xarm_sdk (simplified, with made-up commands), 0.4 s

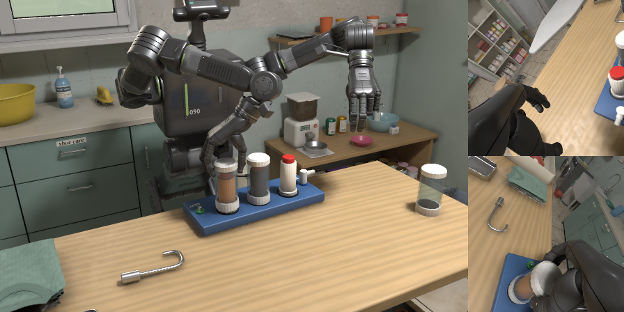R 517 -114 141, 0 0 -100, -31 -95 0, 49, tips 15 13 124, 24 77 125, 5 77 126, -10 41 57, -21 41 51. L 550 239 213, 0 0 -100, -87 50 0, 60, tips 15 -10 124, 23 -84 126, 6 -84 125, -10 -40 66, -21 -39 60. Camera 1400 -473 576, -85 37 -39, 41 91 -3
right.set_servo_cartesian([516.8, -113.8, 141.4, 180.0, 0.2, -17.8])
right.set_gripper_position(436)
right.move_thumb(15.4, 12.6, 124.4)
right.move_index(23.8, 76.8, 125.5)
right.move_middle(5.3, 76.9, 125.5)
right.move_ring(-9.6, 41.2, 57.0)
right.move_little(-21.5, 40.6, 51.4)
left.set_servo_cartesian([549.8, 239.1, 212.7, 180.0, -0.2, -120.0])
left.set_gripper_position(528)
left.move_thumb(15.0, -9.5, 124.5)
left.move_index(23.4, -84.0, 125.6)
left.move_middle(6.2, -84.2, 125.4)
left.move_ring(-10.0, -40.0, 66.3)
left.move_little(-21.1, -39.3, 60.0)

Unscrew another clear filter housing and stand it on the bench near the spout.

right.set_servo_cartesian([516.9, -112.6, 144.6, 180.2, 0.0, 5.9])
right.set_gripper_position(303)
right.move_thumb(17.5, 48.0, 115.2)
right.move_index(21.9, 57.9, 121.4)
right.move_middle(5.3, 57.0, 119.2)
right.move_ring(-10.3, 43.7, 55.6)
right.move_little(-21.1, 40.7, 51.3)
left.set_servo_cartesian([549.7, 239.4, 212.7, 180.0, -0.2, -120.0])
left.set_gripper_position(531)
left.move_thumb(14.9, -8.5, 124.3)
left.move_index(23.4, -84.2, 125.6)
left.move_middle(6.2, -84.4, 125.4)
left.move_ring(-10.7, -40.0, 65.9)
left.move_little(-20.9, -39.4, 60.1)
